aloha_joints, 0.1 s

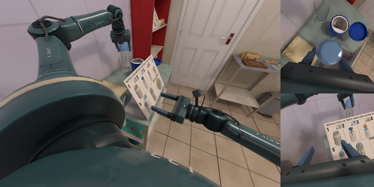R joints 79 8 -101 92 1 22 -107, 337 233 226, -28 95 -12, 96 29 3, 88. L joints -11 106 17 74 -89 77 39, 440 661 332, 33 29 -90, 75 -66 6, 68. Torso joints 404. Base. Head 50 42. Camera 83 64 539, 48 57 -67, 77 -64 0
[-0.188, 1.850, 0.293, 1.292, -1.561, 1.346, 0.680, 0.61, 1.381, 0.146, -1.762, 1.598, 0.015, 0.376, -1.870, 0.80, 0.404, 0.000, 0.000, 0.000, 0.872, 0.735]

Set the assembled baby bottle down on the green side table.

[-0.303, 1.834, 0.293, 1.220, -1.528, 1.231, 0.610, 0.54, 1.381, 0.147, -1.762, 1.598, 0.015, 0.377, -1.871, 0.80, 0.404, 0.000, 0.000, 0.000, 0.871, 0.735]
